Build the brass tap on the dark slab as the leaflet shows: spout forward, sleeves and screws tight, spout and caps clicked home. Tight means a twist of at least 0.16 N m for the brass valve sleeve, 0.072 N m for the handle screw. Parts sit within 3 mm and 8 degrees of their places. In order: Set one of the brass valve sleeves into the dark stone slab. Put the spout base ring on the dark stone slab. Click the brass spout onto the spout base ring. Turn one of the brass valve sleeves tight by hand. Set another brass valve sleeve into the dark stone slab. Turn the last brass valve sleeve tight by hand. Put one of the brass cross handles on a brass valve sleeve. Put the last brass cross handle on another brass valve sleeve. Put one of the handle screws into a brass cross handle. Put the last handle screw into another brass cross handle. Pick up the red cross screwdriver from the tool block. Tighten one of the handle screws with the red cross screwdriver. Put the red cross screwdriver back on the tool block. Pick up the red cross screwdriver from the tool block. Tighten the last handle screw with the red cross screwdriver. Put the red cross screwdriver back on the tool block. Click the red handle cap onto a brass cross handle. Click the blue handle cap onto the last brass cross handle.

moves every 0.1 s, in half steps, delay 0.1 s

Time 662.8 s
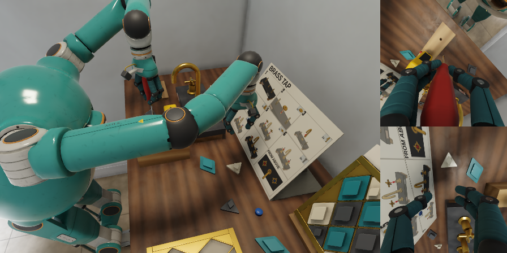C540 R539634408500600500402500478044t500469646i512530647m488530647e490586352 L462610413501600501425500566011t500515645i512488646m488486646e449553486

L488548463500512500500
L496550477500510500500
L500554484498508501500e517522485
L503548489498506501500
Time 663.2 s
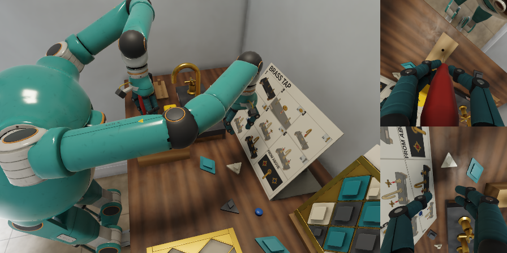C540 R539635408500600500402500478044t500469646i512530647m488530647e490586352 L460621407500600501430500571011t500515645i512488646m488486646e454557481

L503536494
L502520496
hold
hold
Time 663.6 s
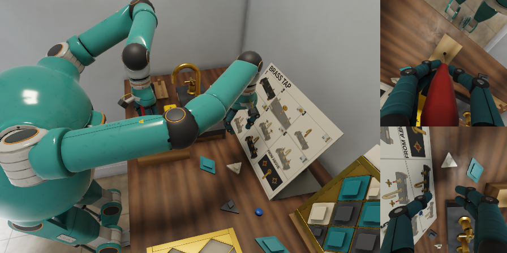C540 R539635408500600500402500478044t500469646i512530647m488530647e490586352 L461626406500600501431500572011t500515645i512488646m488486646e455560480

hold
L498502501
L497502499
L495504499
L492504498
L493504500
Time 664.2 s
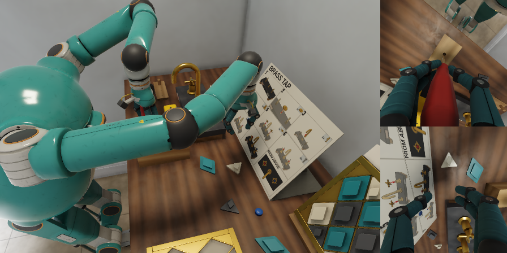C540 R539635408500600500402500478044t500469646i512530647m488530647e490586352 L460627406500600500431500572011t500515645i512488646m488486646e455560480

L496504500
hold
hold
hold
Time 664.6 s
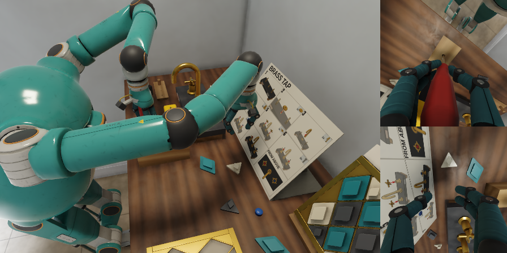C540 R539635408500600500402500478044t500469646i512530647m488530647e490586352 L459628406500600500431500572011t500515645i512488646m488486646e455560480

L500504500
L502508499
L501512497
L501514497
L500512500
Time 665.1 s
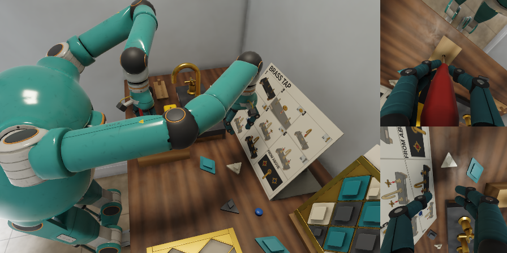C540 R539635408500600500402500478044t500469646i512530647m488530647e490586352 L459630405500600500431500572011t500515645i512488646m488486646e456562479

L500508500
L500504500
hold
hold
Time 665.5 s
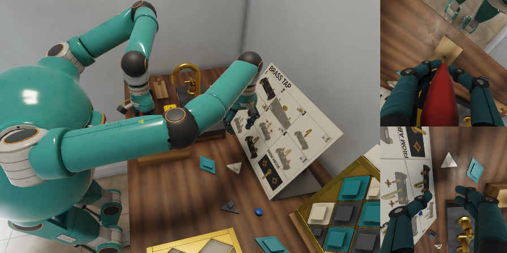C540 R539635408500600500402500478044t500469646i512530647m488530647e490586352 L459631405500600501431500572011t500515645i512488646m488486646e456562479

L500504500
L501510502
L500520500
L502528499
L501532502
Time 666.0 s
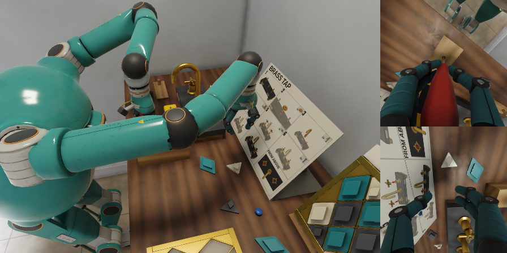C540 R539635408500600500402500478044t500469646i512530647m488530647e490586352 L459635405500600501431500572011t500515645i512488646m488486646e458565479

L502534503e504512500
L501534502
L501528502499502498500
L501520502
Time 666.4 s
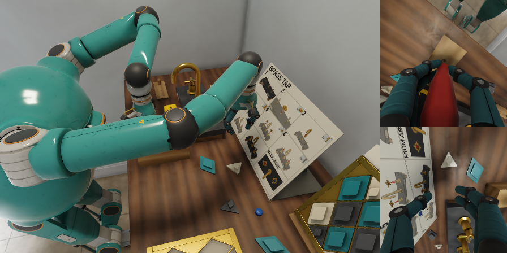C540 R538635408500600500402500478044t500469646i512530647m488530647e490586352 L459642406500600500431500572011t500515645i512488646m488486646e459568479

L500514500
hold
hold
hold
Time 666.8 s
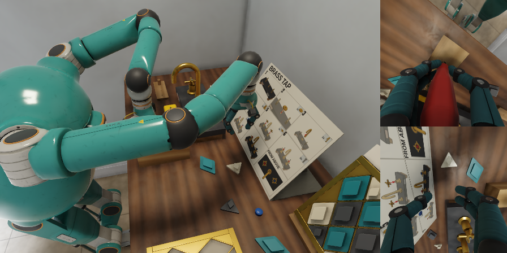C540 R539635408500600500402500478044t500469646i512530647m488530647e490586352 L459644406501600500431500573012t500516645i512488646m488486646e459569479

Lt500493498i500505498m500505498
Lt500501500i500501500m500501500
Lt500501500i500498500m500498500
Lt500502500i500497500m500497500
Lt500503500i500496500m500496500
Lt500508500i500490500m500492500
Lt500515500i500483500m500485500
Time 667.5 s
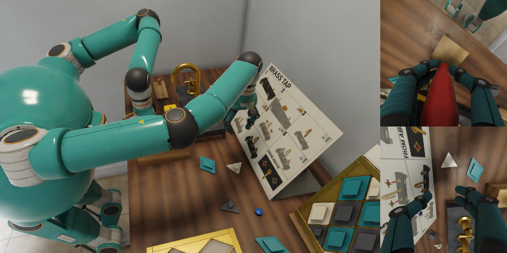C540 R539635408500600500402500478044t500469646i512530647m488530647e490586352 L459644406501600500431500573021t500521646i512483646m488481647e459569479

Lt500512500
Lt500508500
hold
hold
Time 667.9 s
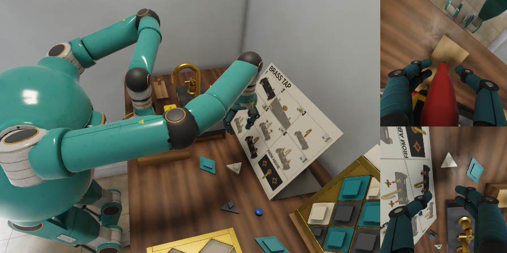C540 R539635408500600500402500478044t500469646i512530647m488530647e490586352 L459644406501600500431500573048t500533646i512468646m488468647e459569479

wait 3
L500478500
L500454500
L501430502
L501416502e480456505
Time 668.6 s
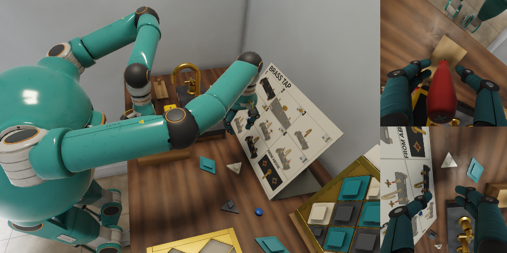C540 R539635408500600500402500478044t500469646i512530647m488530647e490586352 L459637406501600500431500573048t500533646i512468646m488468647e457564480

L501412497
L500416496500498500500
L498436501501490502500
L500446507501480502500e480468505
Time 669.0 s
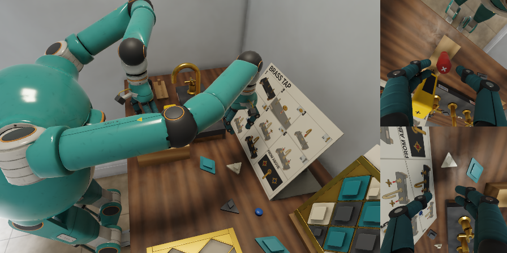C540 R538635408500600500402500478044t500469646i512530647m488530647e489586352 L459619406501600500430501572048t500533646i512468646m488468647e453556480

L496460521500472500500
L493470532500466500500
L492474537500464500500
L491486540500462500500
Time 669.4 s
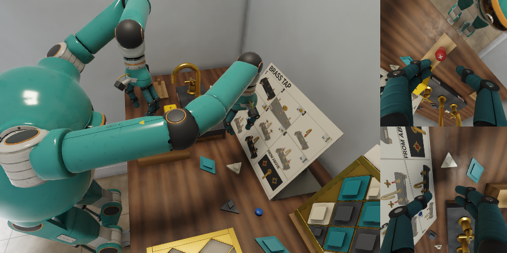C540 R539634408500600500402500478044t500469646i512530647m488530647e490586352 L459611411501600500416501555048t500533646i512468646m488468647e448551486

L493494539500462500500e472486535
L493498539500462500500
L493500539500462500500
L493502539501464502500
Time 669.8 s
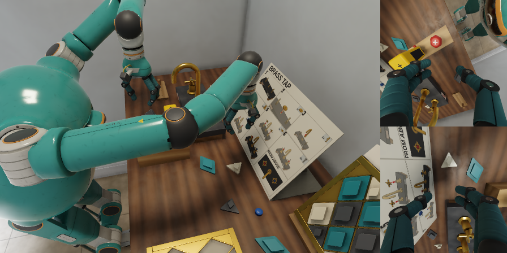C540 R539635408500600500402500478044t500469646i512530647m488530647e490586352 L457609419501600500404501528048t500533646i512468646m488468647e441549494

L491498540500464500500
L491496540500462500500
L492498542500462500500e465494532
L490502543500464500500
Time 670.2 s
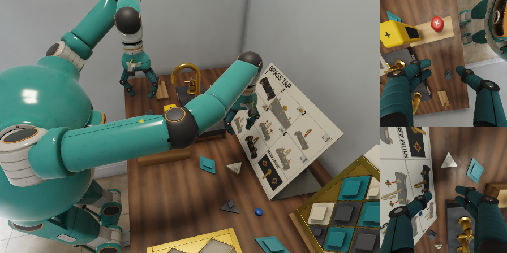C540 R539635408500600500402500478044t500469646i512530647m488530647e490586352 L455609428501600500400501500048t500533646i512468646m488468647e435549502

L492500542500464500500
L493500544501462502500
L493500544500462500500
L493500544500464500500t500499500m500501500
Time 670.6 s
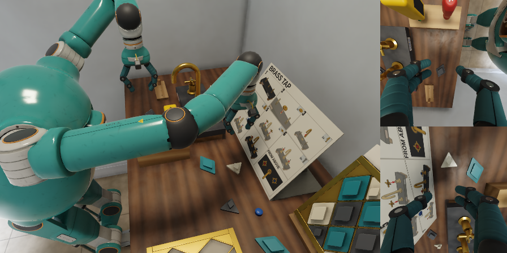C540 R539635408500600500402500478044t500469646i512530647m488530647e490586352 L453609438500600500404500472048t500533646i512468646m488468647e427550509

L492500542500464500500i500501500e461502528
L492502542500462500500
L495500542502462499500
L496500544503462501500
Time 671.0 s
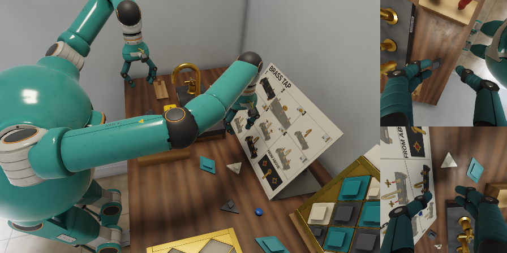C540 R539635408500600500402500478044t500469646i512530647m488530647e490586352 L452609447501600500416500446047t500532646i512469646m488469647e418551516

L496500544501464502500
L497500541500464500500
L497500541500462500500
L495500542500462500500
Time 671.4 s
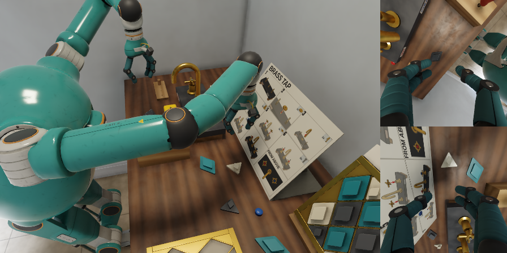C540 R539635408500600500402500478044t500469646i512530647m488530647e490586352 L451609457501600500435501424046t500532646i512469646m488469647e411554521

L495500542500464500500
L498502543500464500500
L499504542500464500500e464510514
L498506543502462499500
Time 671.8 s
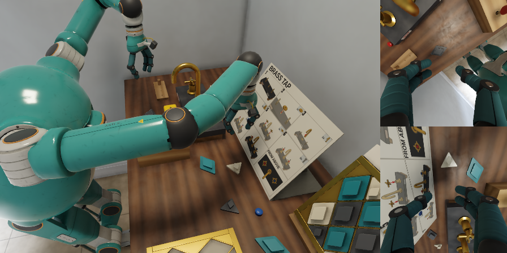C540 R539635408500600500402500478044t500469646i512530647m488530647e490586352 L450610466500600500458500409046t500532646i512469646m488469647e403557525

L499506545502462499500
L498506548500462500500t500499500
L501506546500464500500m500501500
L503506545500464500500
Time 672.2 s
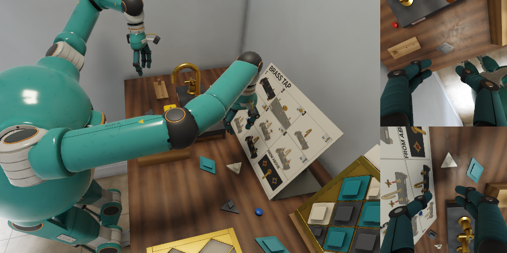C540 R539635408500600500402500478044t500469646i512530647m488530647e490586352 L450611476501600500486500401046t500532646i512469646m488469647e395561528

L506506545500462500500
L507506547500462500500
L506508545500462500500
L507508543502464499500i500501500
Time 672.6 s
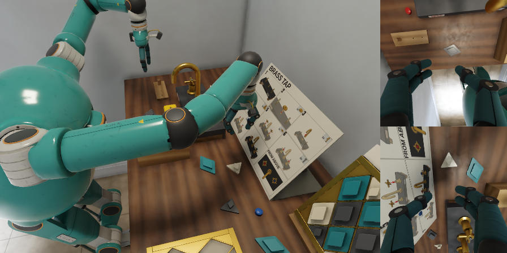C540 R539635408500600500402500478044t500469646i512530647m488530647e490586352 L451612486501600500515500401045t500531646i512469646m488469647e390565530

L507508540502464499500
L508510537500462500500
L511510535500462500500
L515512533500464500500
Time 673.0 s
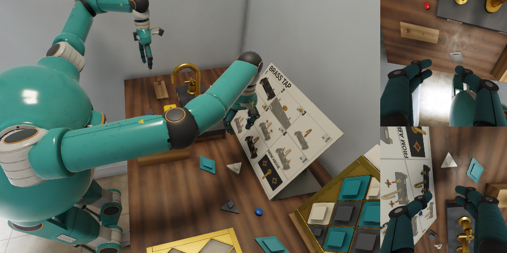C540 R539635408500600500402500478044t500469646i512530647m488530647e490586352 L452614495501600500542500409045t500531646i512469646m488469647e387567531

L518512534500464500500
L519514533500462500500m500501500
L521516532500462500500
L523516531502464499500
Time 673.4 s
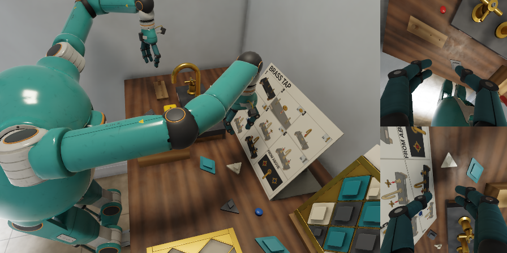C540 R539635408500600500402500478044t500469646i512530647m488530647e490586352 L456617502500600500566500425045t500531646i512469646m488470647e388567531

L525518531502464499500
L527522530500462500500t500499500
L531526533500462500500i500501500e517494497
L535528535500464500500
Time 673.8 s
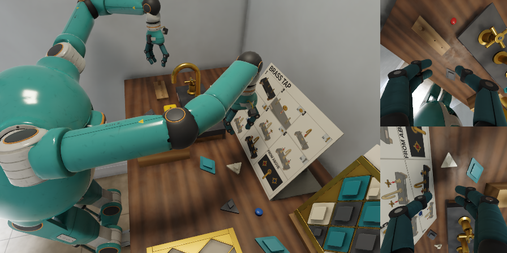C540 R539635408500600500402500478044t500469646i512530647m488530647e490586352 L462622509500600500584500447044t500531646i512470646m488470647e391567531

L535528533502464499500
L533532532502462499500t500499500
L534534531499462498500i500501500m500501500
L536540530499462498500
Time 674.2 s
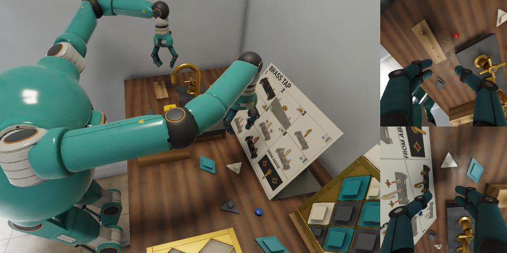C540 R539635408500600500402500478044t500469646i512530647m488530647e490586352 L470628516500600500596500472043t500530646i512470646m488470647e397567530

L537542527500464500500
L539544523502464499500
L543556521502464499500
L544572520500464500500e551512488
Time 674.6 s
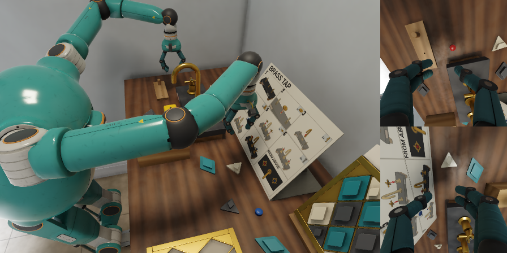C540 R539635408500600500402500478044t500469646i512530647m488530647e490586352 L478638522500600500600500500042t500530646i512471646m488471647e406569529

L537580515500470500500
L524576509501478497500
L512560505501488497500
L504546502
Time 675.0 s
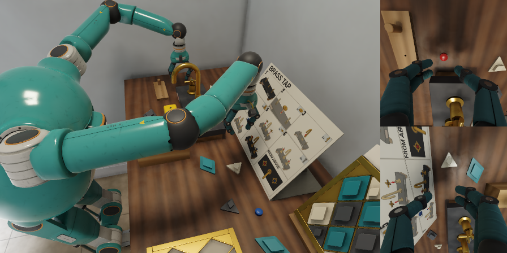C540 R539635408500600500402500478044t500469646i512530647m488530647e490587352 L485655525500600500598500520042t500530646i512471646m488471647e414573527

L502524499500498500500
L500508500
hold
hold
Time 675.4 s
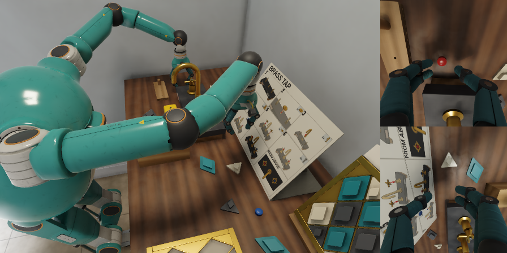C540 R539635408500600500402500478044t500469646i512530647m488530647e490587352 L485659525500600500598500522042t500530646i512471646m488471647e415574527

L497508502t500499500
L496516505t500496499i500502500m500503500
L497520502t500498500i500503500
L498522501t500496499m500503499
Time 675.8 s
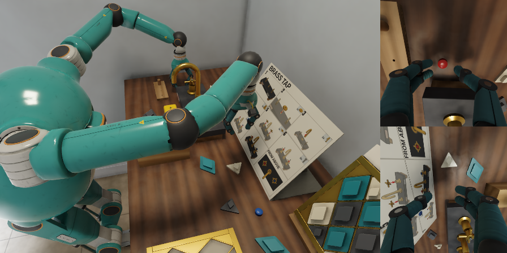C540 R539635408500600500402500478044t500469646i512530647m488530647e490587352 L485662526500600500598500522038t500527645i512472646m488473647e415575528

L500522500t500499500m500501500
L500520500
Lt500501500
hold
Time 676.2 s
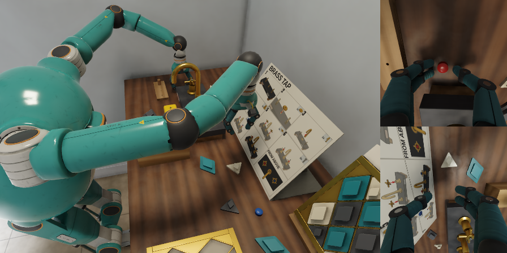C540 R539635408500600500402500478044t500469646i512530647m488530647e490587352 L485666526500600500598500522036t500526645i512474646m488474646e416577528

L500500500
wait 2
L499502498
hold
L500504500
L500506500
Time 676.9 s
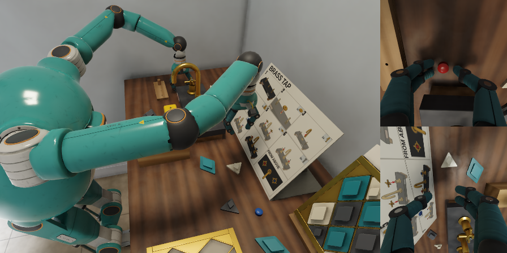C540 R539635408500600500402500478044t500469646i512530647m488530647e490587352 L485666525500600500598500522036t500527645i512474646m488474647e416577528

L500506500
L501504502
hold
hold
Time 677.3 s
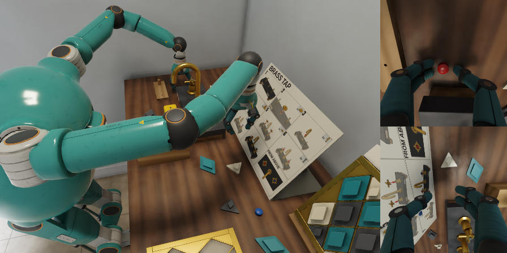C540 R538635408500600500402500478044t500469646i512530647m488530647e490587352 L485667526500600500598500522036t500527645i512474646m488473646e417577528

L500504500
L500506500t500497500i500504500m500504500
Lt500496500m500505500
Li500504500
Lt500496500i500504500m500505500
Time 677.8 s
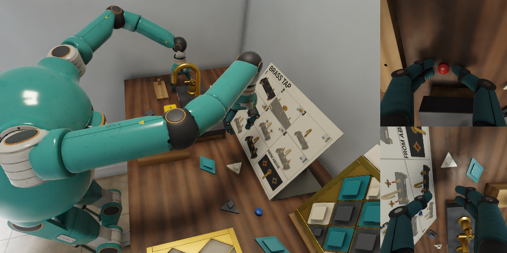C540 R538635408500600500402500478044t500469646i512530647m488530647e490587352 L484667525500600500598500522032t500524645i512476646m488475646e417577528

Lt500496500i500504500
Li500504500m500504500
Lt500496500i500504500m500504500
Lt500496500i500504500m500504500
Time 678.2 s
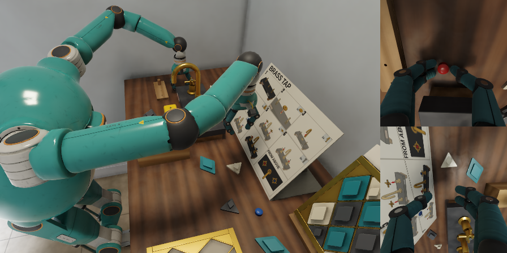C540 R538635408500600500402500478044t500469646i512530647m488530647e490587352 L485667525500600500598500522025t500521645i512479646m488478646e417577528

Li500504500m500504500
Lt500496500i500504500m500504500
Lt500496500i500504500m500504500
Li500504500m500504500
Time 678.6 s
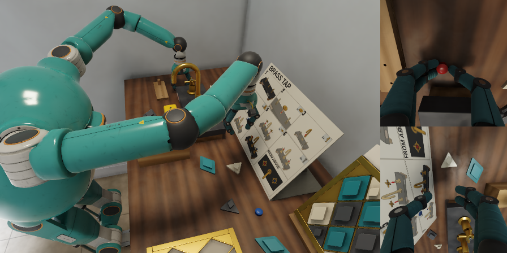C540 R538635408500600500402500478044t500469646i512530647m488530647e490587352 L485667525500600500598500522018t500517645i512483646m488482646e417577528

L500504500t500501500i500499500m500504500
L500502500t500497499i500502499m500501499
L500500500t500493497i500504498m500504498
L500498500t500489496i500508498m500506498
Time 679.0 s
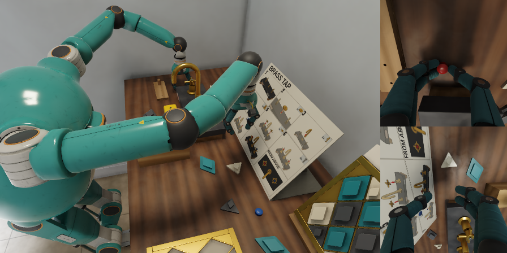C540 R538635408500600500402500478044t500469646i512530647m488530647e490587352 L485667525500600500598500522016t500517645i512484646m488483646e417577528

L499492498m500507498
L499490498i500507498
L500490500i500508498m500508498
L501492502i500508497
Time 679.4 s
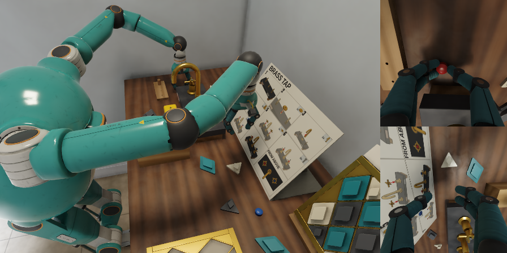C540 R539635408500600500402500478044t500469646i512530647m488530647e490587352 L485665525500600500598500522014t500515645i512484646m488483646e416577528

L501492502
L500494500
hold
hold
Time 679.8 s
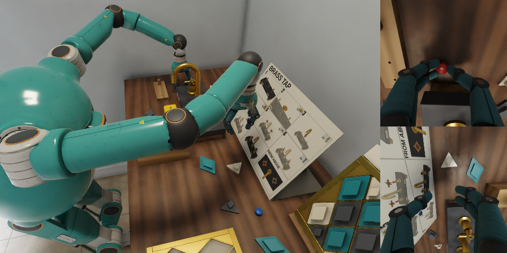C540 R539635408500600500402500478044t500469646i512530647m488530647e490587352 L485664525500600500598500522014t500515645i512485646m488484646e416576528

hold
L500488500
L500476500
L500464500
